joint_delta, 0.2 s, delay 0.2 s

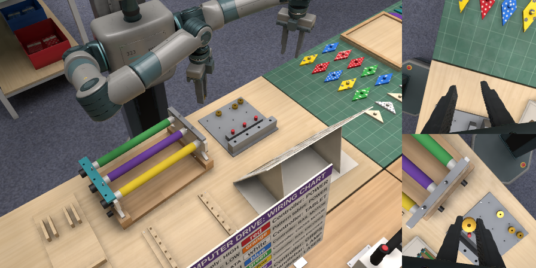R joints 109 6 -77 104 -67 98 -121, 437 77 1069, -1 0 -100, -68 73 1, 24. L joints 120 83 -88 117 110 -116 -21, 397 499 1059, 0 0 -100, 87 50 0, 45. Torso joints 601. Base. Camera 1224 -318 1902, -58 28 -76, 49 87 -6

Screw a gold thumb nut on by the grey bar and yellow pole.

R496562513478498543256494 L503500497500500500499500 B500500500
